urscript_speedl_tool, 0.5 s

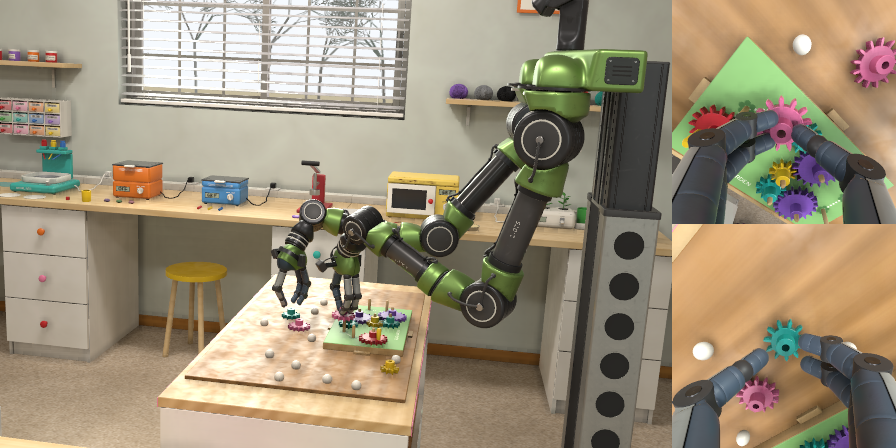R -95 616 1990, 0 100 0, 69 0 72, 28, tips 0 -23 145, 12 21 146, -12 22 146. L 44 582 1840, 0 100 0, -50 0 87, 12, tips 0 15 145, 12 -14 147, -12 -15 146. Base. Camera 1434, 1 20 98, 100 -4 0

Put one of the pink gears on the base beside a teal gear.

speedl(in_tool([0.000, 0.000, 0.002, 0.00, 0.00, 0.00]), a=5) # right
rq_move(199) # right
set_thumb([0.000, 0.000, 0.000]) # right
set_index([0.000, 0.000, 0.000]) # right
set_middle([0.000, 0.000, 0.000]) # right
speedl(in_tool([-0.001, -0.001, 0.002, 0.01, -0.01, -0.01]), a=5) # left
rq_move(255) # left
set_thumb([0.000, 0.000, 0.000]) # left
set_index([0.000, 0.000, 0.000]) # left
set_middle([0.000, 0.000, 0.000]) # left
set_base([0.000, 0.000, 0.000])
